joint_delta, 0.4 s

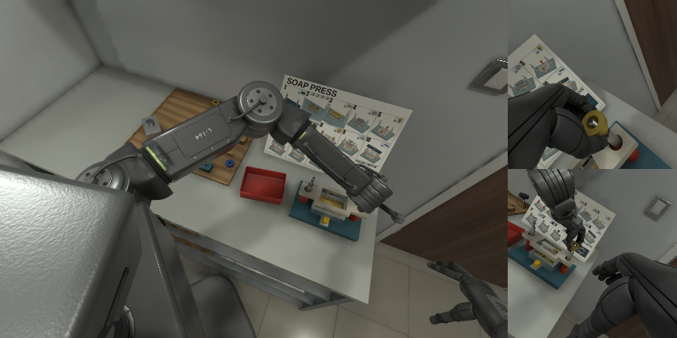R joints 63 55 -49 98 95 -68 -4, 542 -189 250, -10 26 -96, 72 68 12, 81, tips 13 -10 103, 18 89 104, 3 90 105, -11 90 102, -24 88 86. L joints 98 14 -114 80 58 -67 107, 639 38 150, 10 -9 -99, -91 -41 -6, 16, tips 13 -25 104, 20 -56 106, 5 -52 105, -8 -35 49, -18 -34 45. Torso joints 786. Base. Camera 187 -57 753, 29 47 -83, 88 -47 4

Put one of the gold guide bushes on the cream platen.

Rt500500500 L468515492513448539553495t501496499i500503499m500500500r500501503l501501503 B500500500
